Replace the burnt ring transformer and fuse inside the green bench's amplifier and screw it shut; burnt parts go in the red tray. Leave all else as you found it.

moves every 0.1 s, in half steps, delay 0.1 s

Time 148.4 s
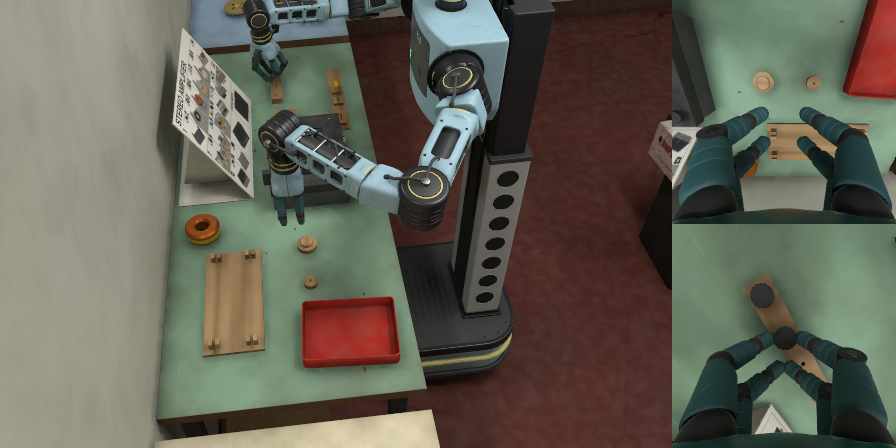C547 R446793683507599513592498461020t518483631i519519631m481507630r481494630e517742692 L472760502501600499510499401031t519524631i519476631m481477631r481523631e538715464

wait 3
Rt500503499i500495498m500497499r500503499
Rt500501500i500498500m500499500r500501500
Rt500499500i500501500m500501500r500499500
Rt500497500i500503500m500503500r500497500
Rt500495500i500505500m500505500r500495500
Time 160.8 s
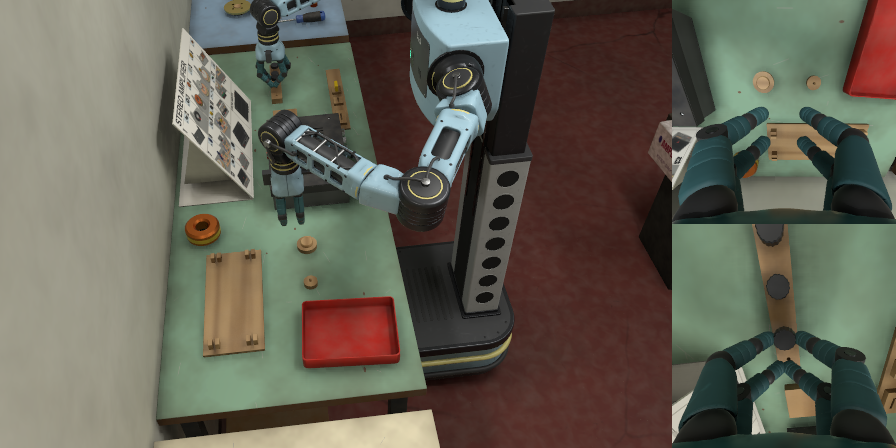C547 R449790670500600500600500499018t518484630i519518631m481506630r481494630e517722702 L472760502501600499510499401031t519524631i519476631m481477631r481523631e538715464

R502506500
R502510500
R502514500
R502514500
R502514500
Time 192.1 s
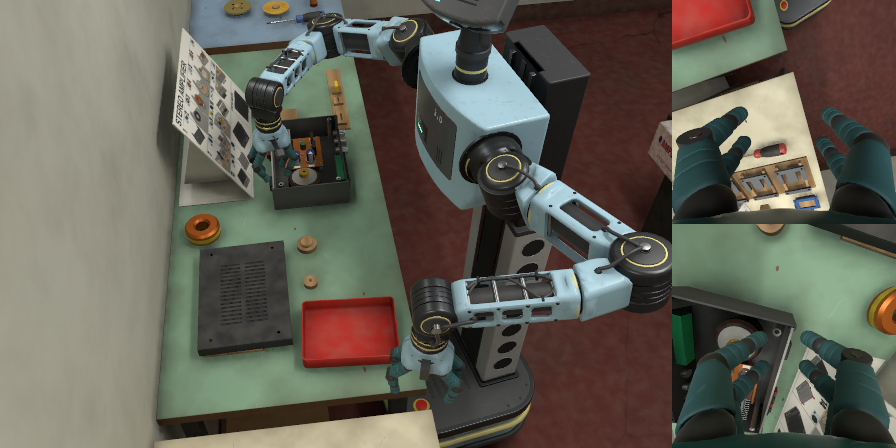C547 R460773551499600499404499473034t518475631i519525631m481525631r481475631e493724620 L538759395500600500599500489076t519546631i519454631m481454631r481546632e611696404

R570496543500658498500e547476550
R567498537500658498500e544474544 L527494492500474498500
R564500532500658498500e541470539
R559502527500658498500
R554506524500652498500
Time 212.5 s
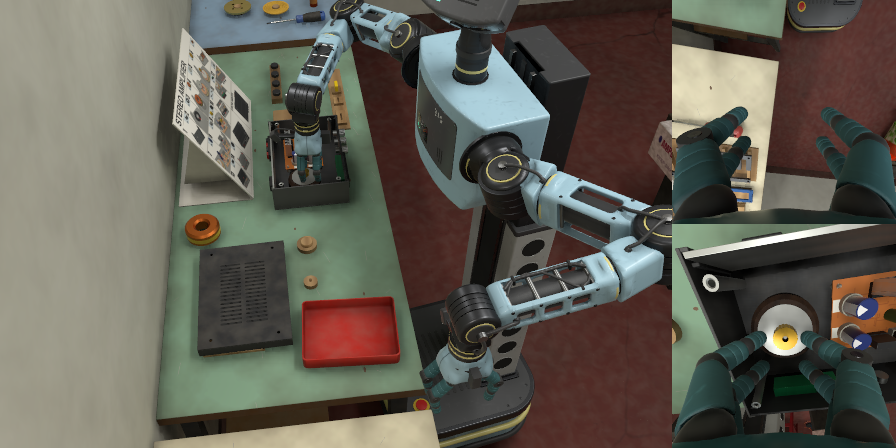C547 R479785563500600500502500600034t519474631i519525631m481525631r481475631e508721633 L549758391501600501597499524076t519546631i519454631m481454631r481546632e621691413

R503504504t500505500i500495500m500496500r500504500
R503504504500496500500t500505500i500495500m500496500r500504500
Rt500505500i500495500m500496500r500504500
R502502502498494500500i500499500m500496500r500504500
R502500502498492500500t500502500i500497499m500499500r500501500
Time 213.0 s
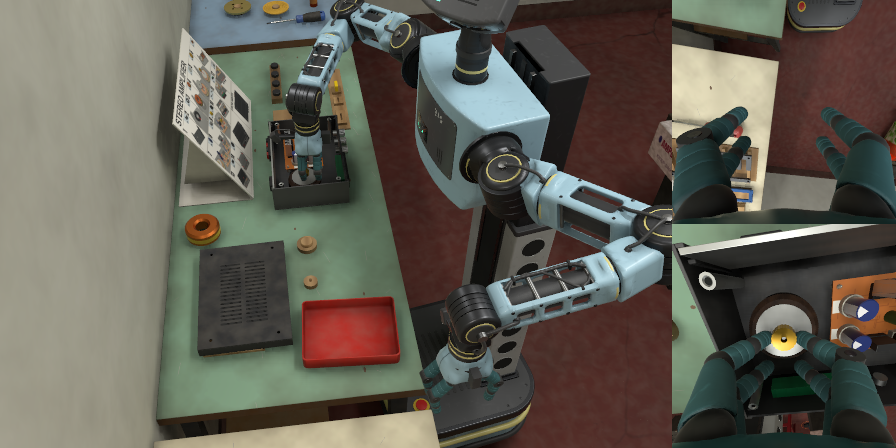C547 R479785563500600500500500600022t519481631i519519632m481519631r481481631e508721633 L549758391501600501597499524076t519546631i519454631m481454631r481546632e621691413

R503500504500484500500t500504498i500491497m500495498r500505498
R501500506500470500500t500507497i500486495m500490496r500510496
R500500508500450500500t500508497i500485495m500489496r500511496
R497498513500416500500t499509497i500485495
R493498518500384500500
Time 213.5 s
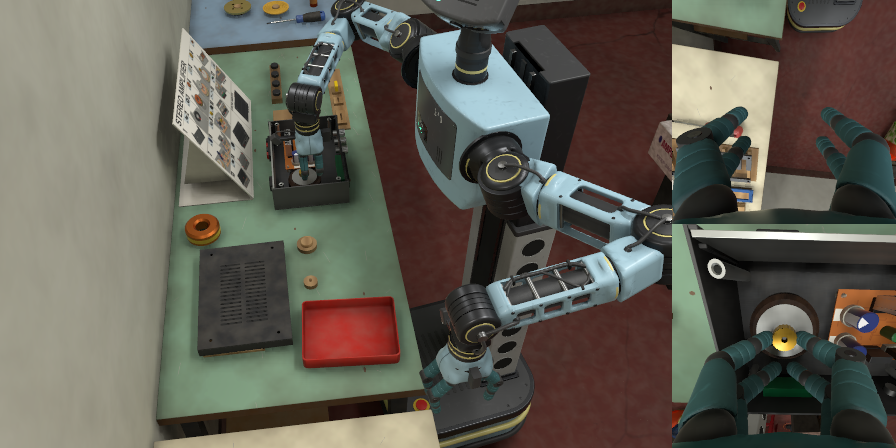C547 R479786564500600500481500598020t519483631i519519631m481509627r481491628e509720634 L549758391501600501597499524076t519546631i519454631m481454631r481546632e621691413

R488498521500362500500
R484500520500350500500
R481498516500346500500
R478498511500344502500
R476498505498344502500e493492497
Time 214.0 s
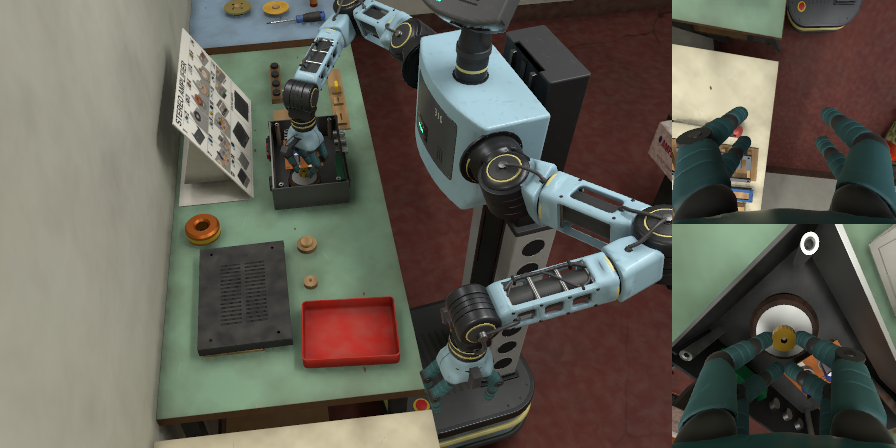C547 R477785567500600500409500542020t518483631i519518631m481508627r481493627e510718635 L549758391501600501597499524076t519546631i519454631m481454631r481546632e621691413

R476500501498344500500
R477500497500344500500
R480498490500344500500
R483498485500344500500
R486498480500344500500
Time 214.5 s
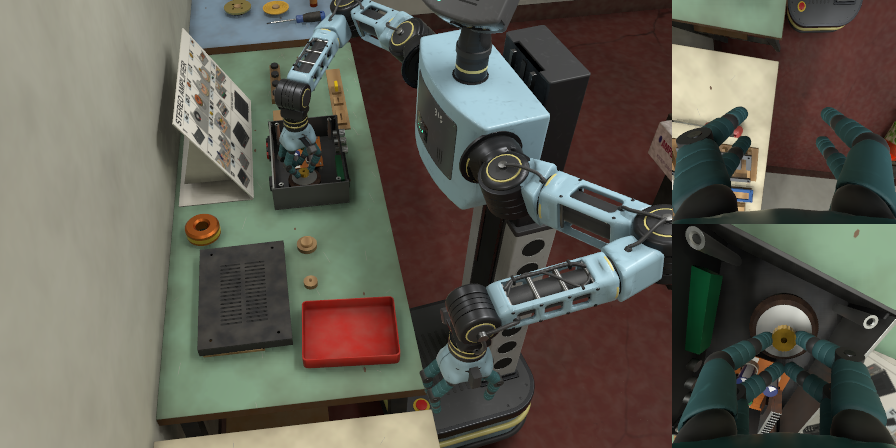C547 R473785567500600500413500450020t518482631i519518631m481508627r481493627e508718634 L549758392501600501597499524076t519546631i519454631m481454631r481546632e621691413

R489498478500344502500
R493498477500344502500
R497500476500346502500
R503500475500346500500
R510500478500346500500e483500487
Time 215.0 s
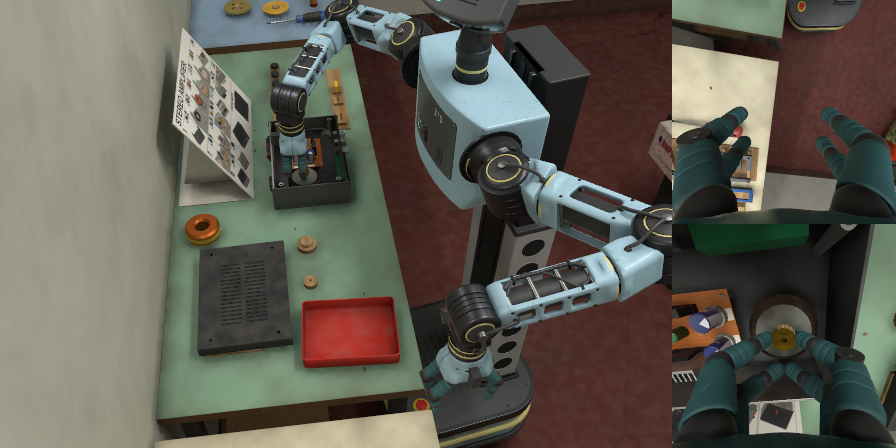C547 R471785563500600500512500401020t518482631i519518631m481508627r481493627e505721631 L549758391501600501597499524076t519546631i519454631m481454631r481546632e621691413

R514500479500344500500
R519498482500344500500
R522498485500344500500t501509497i499486495
R525498491500344500500i499486495
R526498497500344500500i499486495
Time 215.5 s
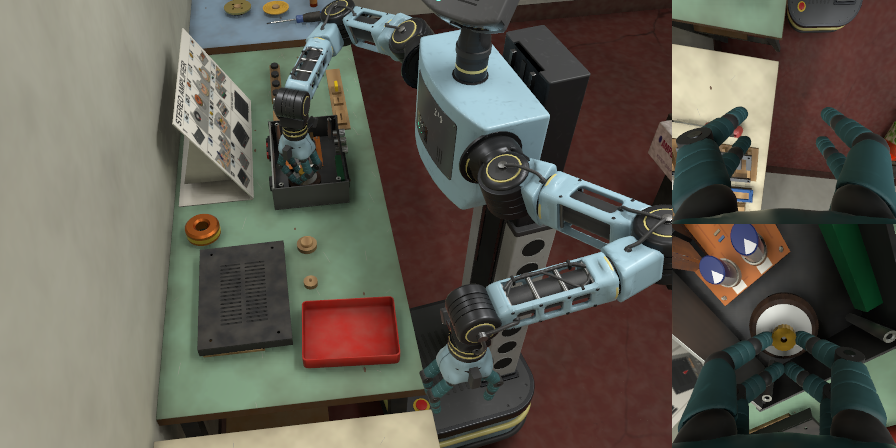C547 R474785560500600500593500463020t519482631i519518631m481508627r481493627e502721629 L549758391501600501597499524076t519546631i519454631m481454631r481546632e621691413

R525498503500344500500i499486495
R526498507500346500500i499486495
R523498512500346500500i499486495
R519500514500352500500i499485495
R513500512500392500500i499485495
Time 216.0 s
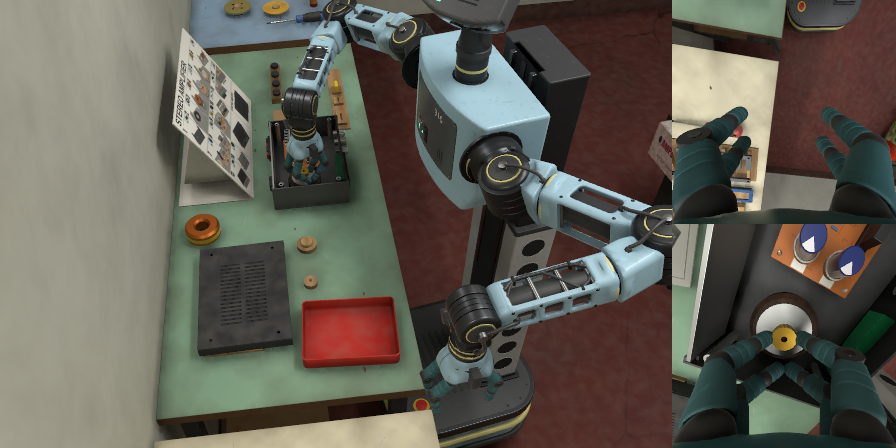C547 R478785560500600500578500563020t519482631i519518631m481508627r481493627e504720630 L549758391501600501597499524076t519546631i519454631m481454631r481546632e621691413

R508498509500436500500i499485495
Ri499485495
Ri499485494
hold
hold
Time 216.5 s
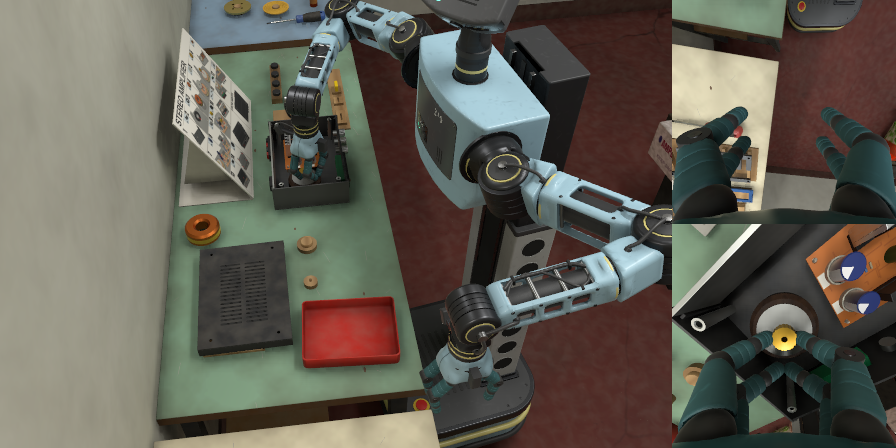C547 R479785561500600500549500587020t519483631i519518631m481508627r481493627e505719632 L549758391501600501597499524076t519546631i519454631m481454631r481546632e621691413

R500498500500502500500t500506498i499489496
R500498500500504500500t500502499i500496499m500499500r500501500
R500496500500506500500t500499500i500501500m500501500r500499500
R500496498500516500500t500497500i500503500m500503500r500497500
R494496493500556500500t500495500i500505500m500506501r500494501
R490498490500602500500t500493500i500506499m500512502r500488502
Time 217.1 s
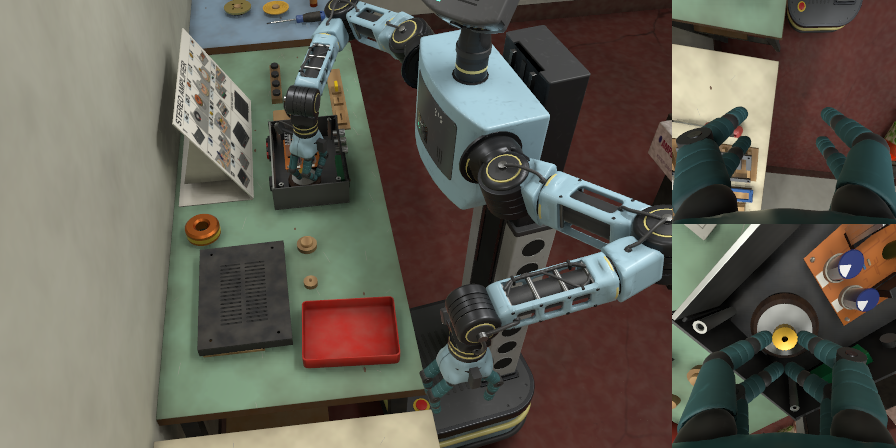C547 R478785561500600500554500584025t519480631i519521632m481509627r481491627e505719632 L549758391501600501597499524076t519546631i519454631m481454631r481546632e621691413

R483498489500636500500t499496500i500504499m500513503r500487503e485508487
R480500490500654500500i500502500m500511503r500489503e485506489
R476500495500658502500m500507502r500493502
R477500499500660502500m500504501r500496501
R476500505500662500500r500497501
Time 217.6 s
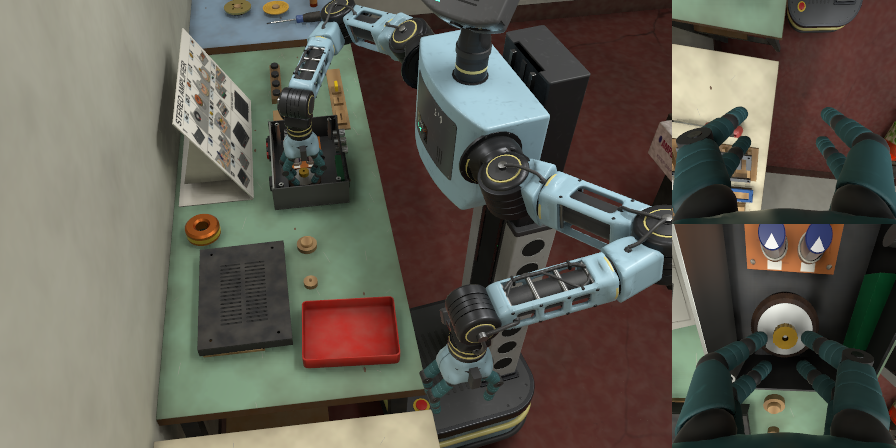C547 R475785559500600500598500518034t518475631i519526631m481522630r481478630e502720629 L549758391501600501597499524076t519546631i519454631m481454631r481546632e621691413

R478500511500662500500
R481500516500662500500
R484500522500662500500
R491500524500662500500
R495500527500662500500
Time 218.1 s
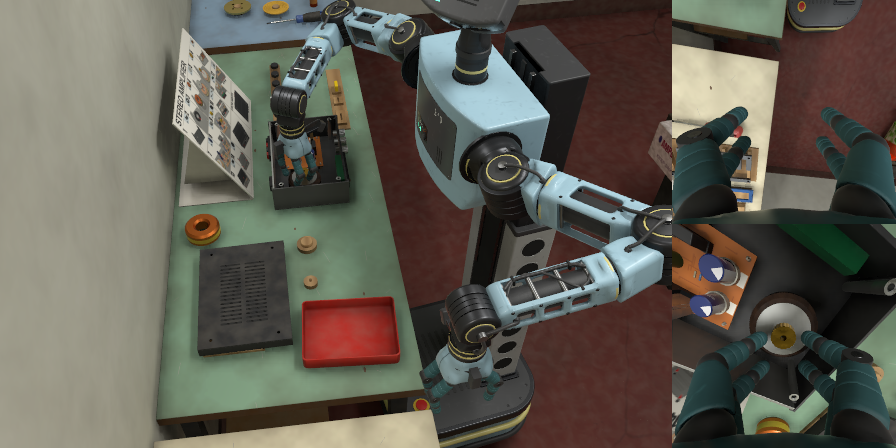C547 R472785561500600500551500414034t518475631i519526631m481524631r481475631e503721629 L549758391501600501597499524076t519546631i519454631m481454631r481546632e621691413

R502500528500662500500
R506498527500660502500
R513498526500660502500
R517498523500660500500
R522500518500662500500e517482515
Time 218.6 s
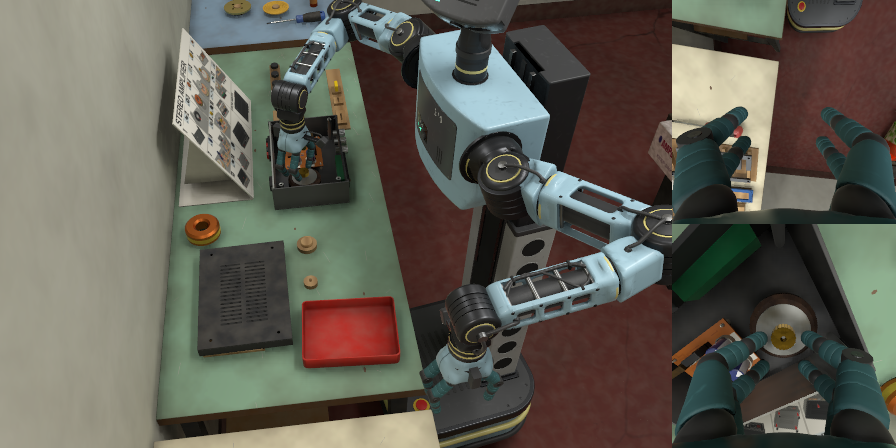C547 R472785565500600500446500416034t518475631i519526631m481524631r481475631e506720632 L549758391501600501597499524076t519546631i519454631m481454631r481546632e621691413

R523500514498662500500
R524500507500662500500
R525500503500662500500
R526500499500662500500
R525500493500662500500
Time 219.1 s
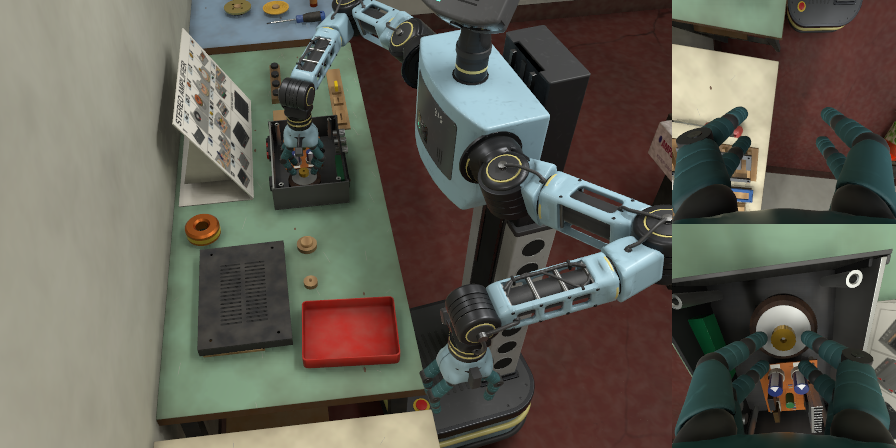C547 R475785567500600500401500511034t518475631i519526631m481524631r481475631e510717635 L549758391501600501597499524076t519546631i519454631m481454631r481546632e621691413

R522500487498662500500
R519500482498662500500
R514500479500662500500
R512500477500654500500
R507498482500612500500e488512490
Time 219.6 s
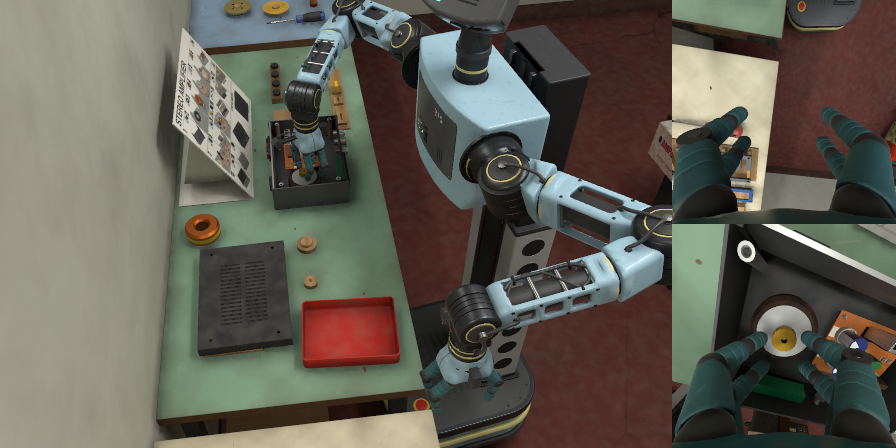C547 R478785564500600500465500594034t518475631i519526631m481524631r481475631e510719634 L549758391501600501597499524076t519546631i519454631m481454631r481546632e621691413

R504498491500564500500e493504495
Re496496499
R502500500
hold
hold
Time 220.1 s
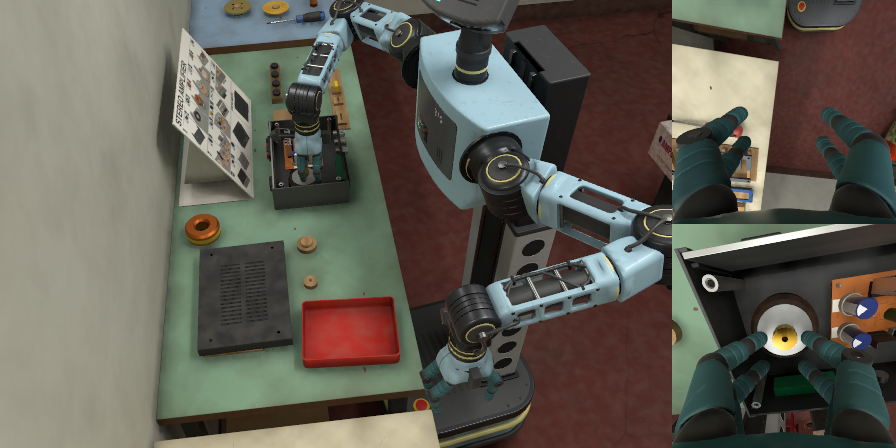C547 R479785563500600500503500600034t518475631i519526631m481524631r481475631e508720633 L549758391501600501597499524076t519546631i519454631m481454631r481546632e621691413

hold
Rt500504501i500494500m500496501r500505500
R500500502500498500500
R500502502t500505500i500494500m500496500r500505500
R500504502500496500500t500506500i500494500m500495500r500505500
R502504502t500503499i500496499m500496499r500503499
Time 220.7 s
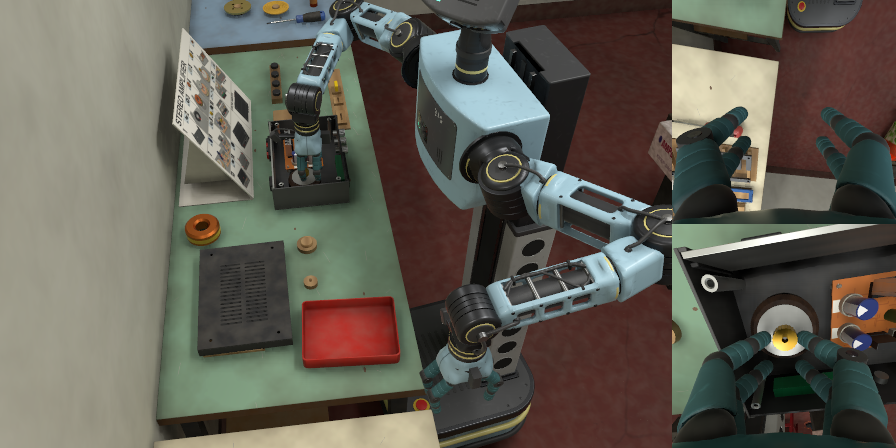C547 R479785563500600500502500600025t518480631i519521632m481521631r481480631e508720633 L549758391501600501597499524076t519546631i519454631m481454631r481546632e621691413

R502502502500494500500t500505498i500491497m500492497r500507497
R503502504500492500500t500507497i500487495m500489496r500511496
R501500504500484500500i500487495m500490496r500510496
R501500506500470500500t500508497i500486495m500492497r500509497
R500500508500450500500r500505499
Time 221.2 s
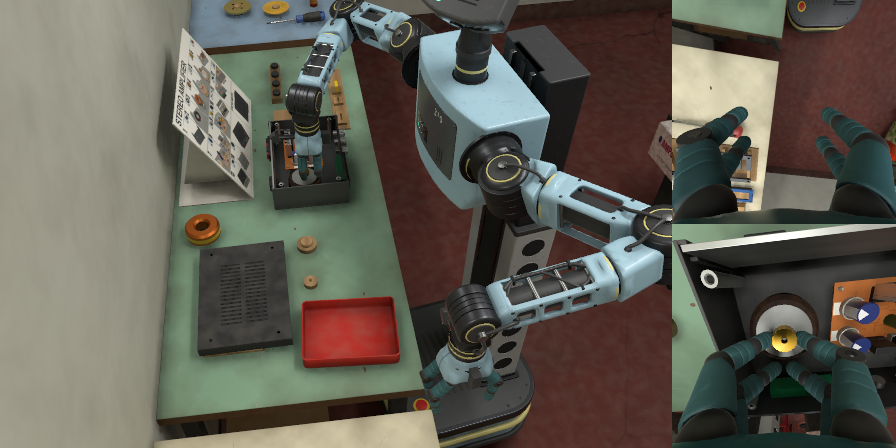C547 R479786563500600500496500600020t518483630i519519631m481509627r481491627e508720633 L549758391501600501597499524076t519546631i519454631m481454631r481546632e621691413

R497500513498416500500m500498500r500502500
R493500518498384500500
R490500520500360500500
R486500519500350500500
R481500516500346500500
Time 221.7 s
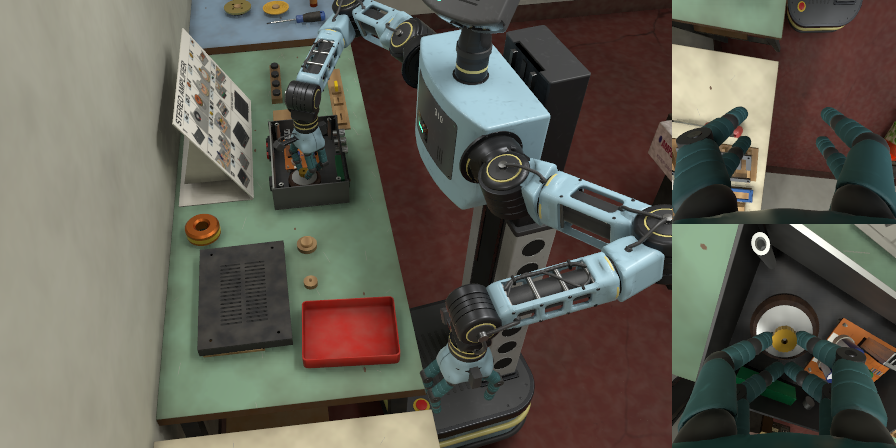C547 R478786565500600500443500582020t518483630i519519631m481507627r481493627e510718635 L549758392501600501597499524076t519546631i519454631m481454631r481546632e621691413

R478498511500344500500
R476498505500344500500
R476498501500344500500
R476498495500344500500
R478498490500344500500
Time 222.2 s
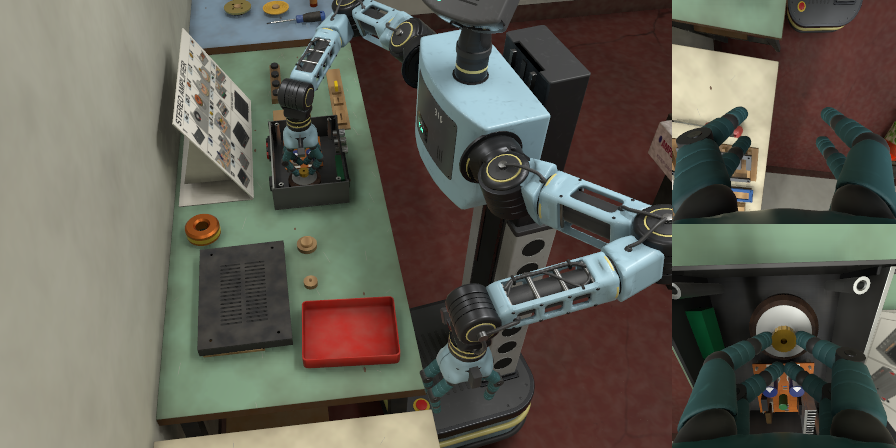C547 R475786567500600500400500491020t518482630i519518631m481507627r481493627e509718635 L549758392501600501597499524076t519546631i519454631m481454631r481546632e621691413

R481500486500344502500e481506488
R484500483498344500500
R488500480500344500500
R493500477500344500500
R497498476500344500500
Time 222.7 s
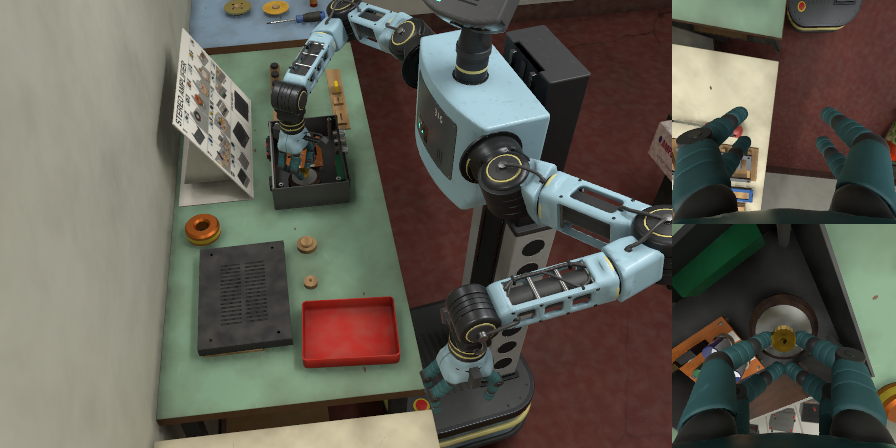C547 R472786565500600500460500408020t518482630i519518631m481507627r481493627e506719632 L549758391501600501597499524076t519546631i519454631m481454631r481546632e621691413

R503498477500344500500
R508498478500344500500
R512498479500344500500
R517500482498344500500
R520500488498344500500
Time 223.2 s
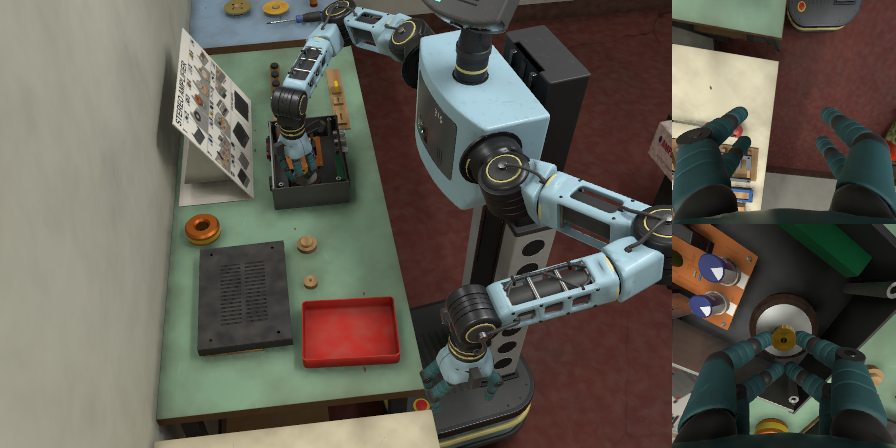C547 R472785561500600500569500428020t519482630i519518631m481507627r481493627e503722629 L549758391501600501597499524076t519546631i519454631m481454631r481546632e621692413

R525500491498344500500e498490502
R528498496500344502500
R527498501500344502500
R526498507500344500500
R523498514500344500500
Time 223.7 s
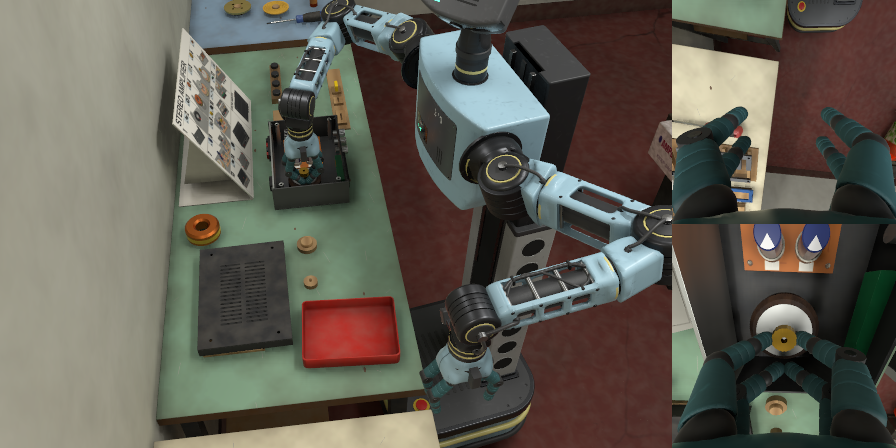C547 R476785559500600500599500515020t519482630i519518631m481507627r481493627e503720630 L549758391501600501597499524076t519546631i519454631m481454631r481546632e621692413

R520500516500352500500
R513500514500392500500
R508500509500438500500
hold
hold
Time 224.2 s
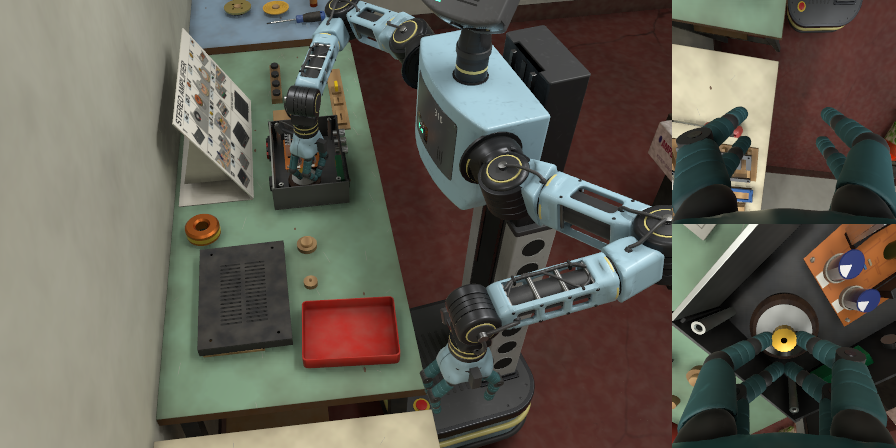C547 R478785561500600500551500586020t518482630i519518631m481507627r481493627e505718632 L549758391501600501597499524076t519546631i519454631m481454631r481546632e621692413

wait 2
Rt500506499i500490497
R502498500500502500500t500502500i500497499m500499500
R502496500500506500500t500499500i500501500m500501500r500499500
R500496498500516500500t500497500i500503500m500503500r500497500
R495498495500556500500t500495500i500505500m500506501r500494501
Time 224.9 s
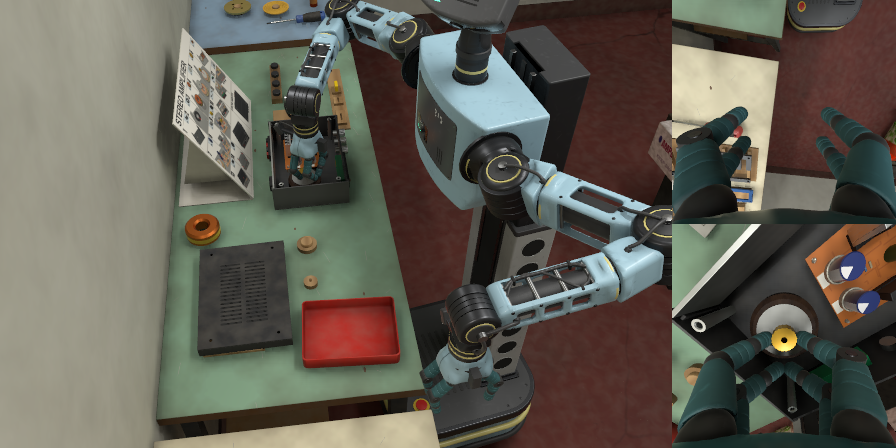C547 R478785561500600500551500586023t518481631i519520631m481508628r481492628e505718632 L549758391501600501597499524076t519546631i519454631m481454631r481546632e621692413

R490498490500602500500t500493500i500506500m500513502r500487502
R485500487500636500500t500496500i500504500m500513503r500487503
R479498488500652500500m500511502r500489502
R476498495500658500500m500507502r500493502e487506488
R475498499500662500500e490502492
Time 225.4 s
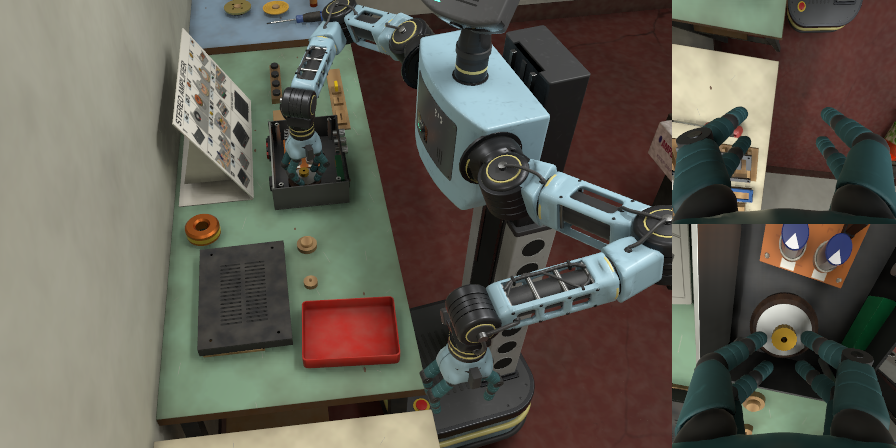C547 R476785560500600500596500529034t518475631i519525631m481522630r481479630e503720630 L549758391501600501597499524076t519546631i519454631m481454631r481546632e621692413

R477498507500662500500r500497501
R478498511500662500500
R481498516500662500500m500501500
R484500520500662500500
R488500523500662500500
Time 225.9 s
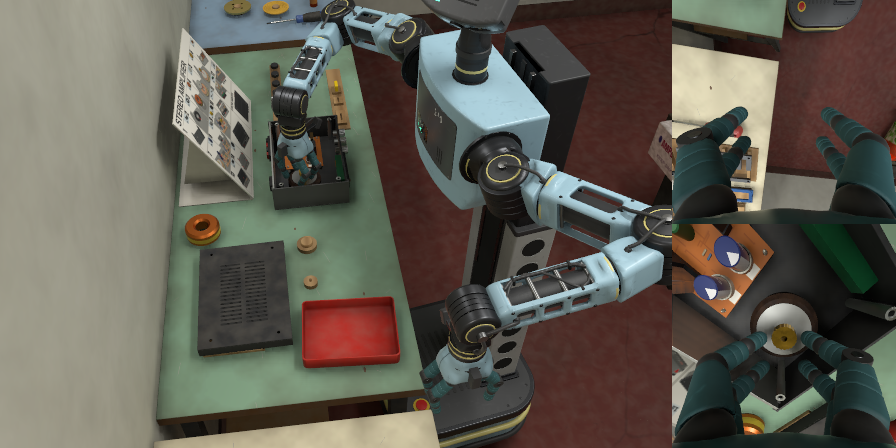C547 R472785561500600500569500427034t518475631i519525631m481524631r481475631e502721629 L549758391501600501597499524076t519546631i519454631m481454631r481546632e621691413

R495500524500662500500
R501500526500662500500
R505500525500662500500
R511498526500660500500
R515498523500660500500
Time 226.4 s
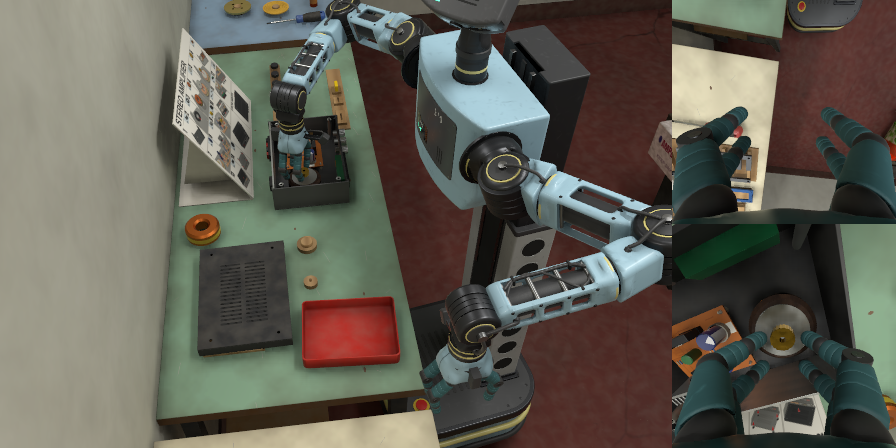C547 R471785564500600500466500406034t518475631i519525631m481525631r481475631e505720632 L549758391501600501597499524076t519546631i519454631m481454631r481546632e621691413

R520500520500662500500
R523500514500662500500
R526500509500662500500
R527500503500662500500e510488508
R526500497500662500500
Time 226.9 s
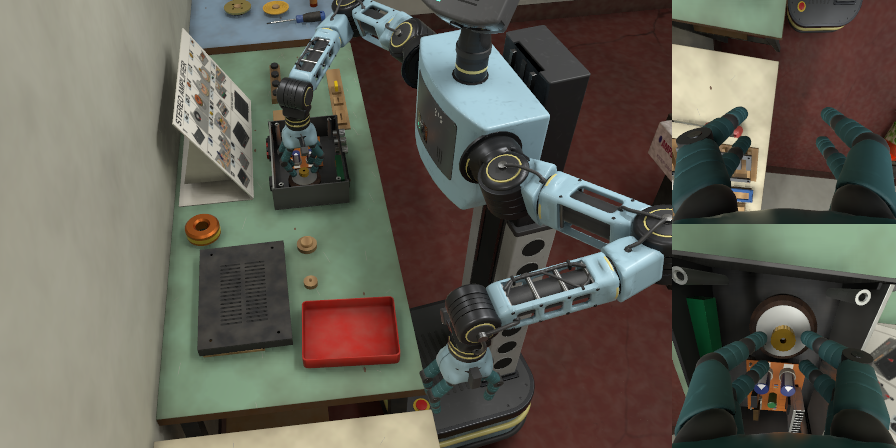C547 R475785567500600500401500488034t518475631i519525631m481525631r481475631e509718634 L549758391501600501597499524076t519546631i519454631m481454631r481546632e621691413

R525498493500662500500
R522498487500662500500
R519498484500662500500
R514500481500662500500
R510500480498654500500
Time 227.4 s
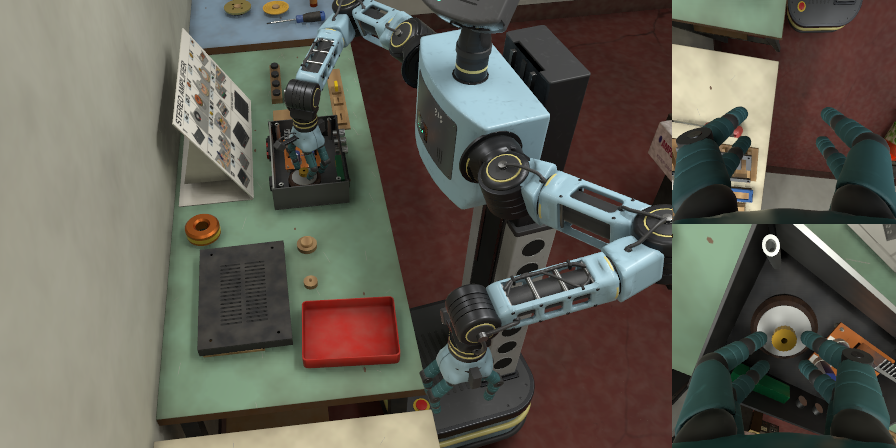C547 R478785565500600500445500584034t518475631i519525631m481525631r481475631e510718635 L549758391501600501597499524076t519546631i519454631m481454631r481546632e621691413

R507500484498612500500
R504498491500564500500
hold
R502500500500508500500
hold
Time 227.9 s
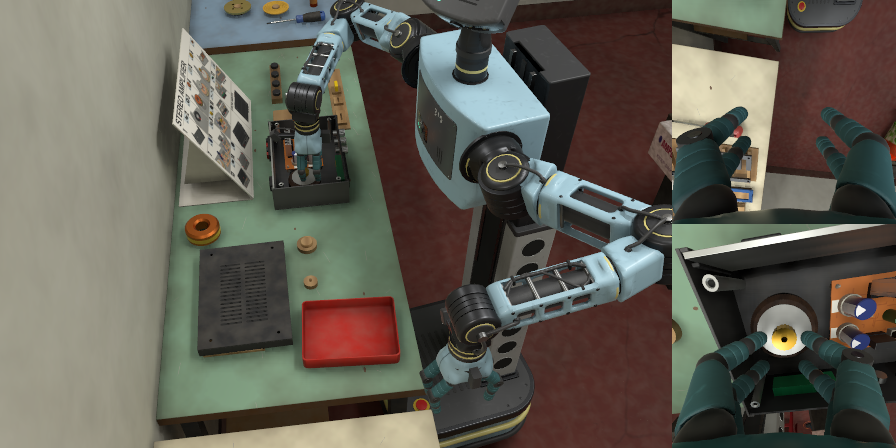C547 R479785563500600500502500600034t518475631i519525631m481525631r481475631e508720633 L549758391501600501597499524076t519546631i519454631m481454631r481546632e621691413

hold
Rt500504500i500495500m500495500r500505500
R502502502500498500500
R502504502500496500500t500504500i500495500m500495500r500505500
R503504504t500504500i500495500m500495500r500505500
R501502504500496500500t500504500i500495500m500495500r500505500
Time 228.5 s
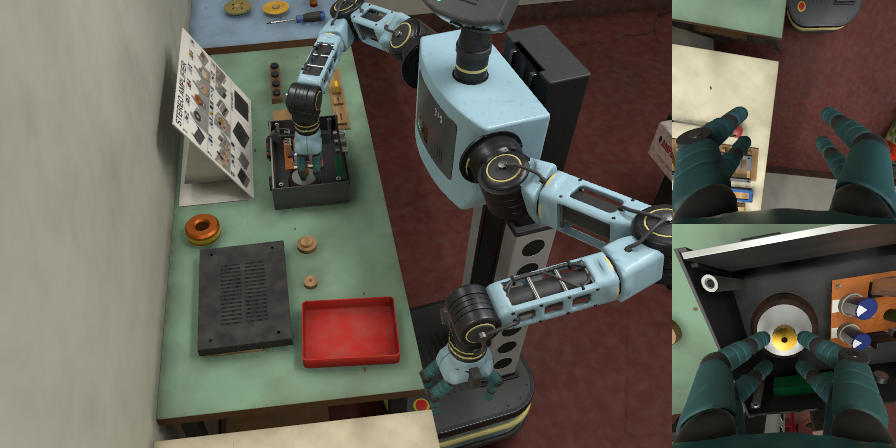C547 R479785563500600500502500600026t518479631i519521631m481521631r481479631e508721633 L549758391501600501597499524076t519546631i519454631m481454631r481546632e621691413

R501500504500496500500t500504500i500499500
R500500502500492500500t500502500i500496499m500497499r500504499
R500502502500484500500t500505498i500491497m500493497r500507497
R501502506500470500500t500507497i500486495m500489495r500511495
R500502508500450500500
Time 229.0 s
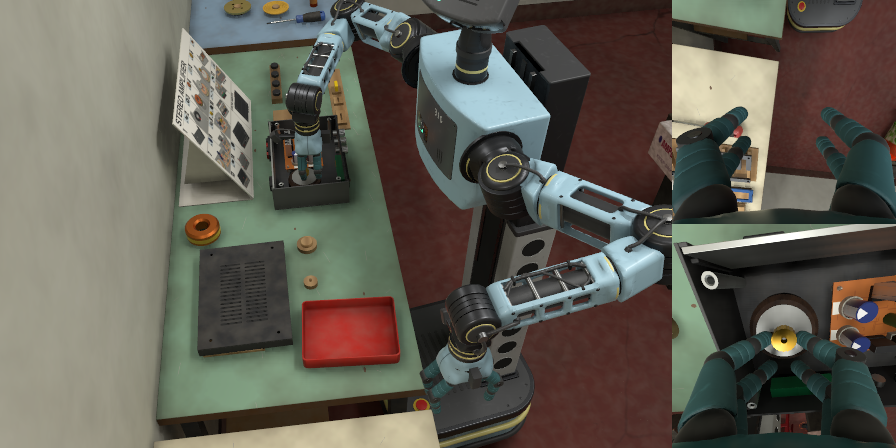C547 R479785563500600500497500600022t518481631i519519631m481515630r481485630e509720633 L549758391501600501597499524076t519546631i519454631m481454631r481546632e621691413

R497500515500416500500t500508497i500485495m500492497r500508497
R493500518500384500500t500508498m500496499r500504499
R490500520500360500500
R486500519500350500500
R482500514500346500500
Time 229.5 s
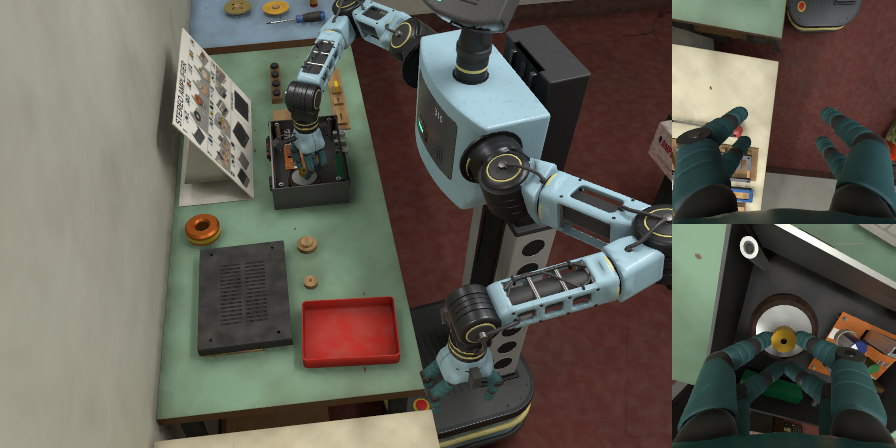C547 R478785565500600500443500582020t519482630i519518631m481507627r481493627e510719635 L549758391501600501597499524076t519546631i519454631m481454631r481546632e621691413

R480500510500344500500e496490501
R476500505500344500500
R476500501500344500500
R476500495500344500500
R478500490500344500500
